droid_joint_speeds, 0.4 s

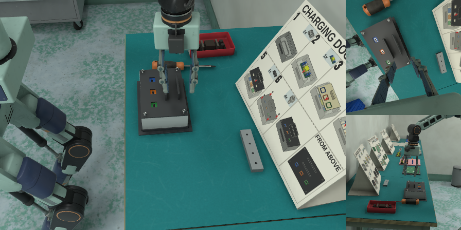R joints 60 51 69 107 -56 62 -50, 503 -94 130, 4 -1 -100, 99 -14 4, 51. Torso joints 356. Base. Camera 435 -707 687, 6 67 -74, 100 -8 0

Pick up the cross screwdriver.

[0.05, -0.10, 0.26, 0.53, -0.40, -0.31, -0.60, 0.63, -0.001, 0.000, 0.000, 0.000]
